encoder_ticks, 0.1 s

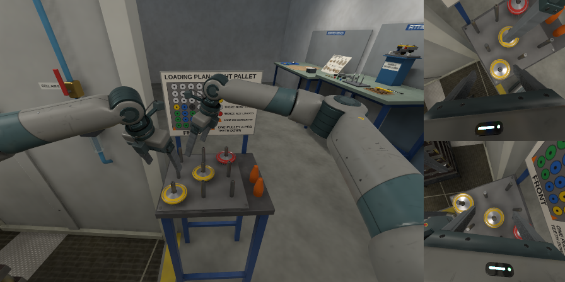R joints 97 33 -87 87 93 -77 7, 727 -124 171, 23 26 -94, 75 -66 0, 108. L joints 97 24 -86 103 84 -81 44, 640 7 171, 28 -20 -94, -59 -81 0, 109. Torso joints 660. Base. Camera 142 -27 559, 82 -23 -53, -27 -96 0
3151,2419,1055,3039,3108,1175,2124,108,3153,2321,1073,3221,3001,1126,2551,109,660,0,0,2048

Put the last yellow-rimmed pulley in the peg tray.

3152,2417,1054,3037,3108,1174,2124,108,3152,2324,1074,3221,3001,1127,2549,109,660,-5,-4,2036
